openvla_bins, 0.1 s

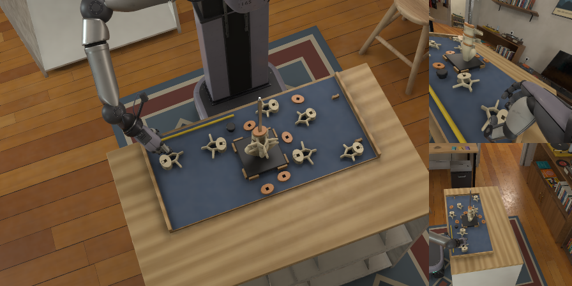R -147 0 1788, 45 15 88, 55 73 -41, 25, tips 13 13 90, 13 65 91, 5 36 62, -9 34 55. Base. Camera 2475, -7 -43 -90

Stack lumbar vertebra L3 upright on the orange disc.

126 136 131 128 128 128 80 128 128 128 128 128 128 128 128 128 128 128 128 128 128 128
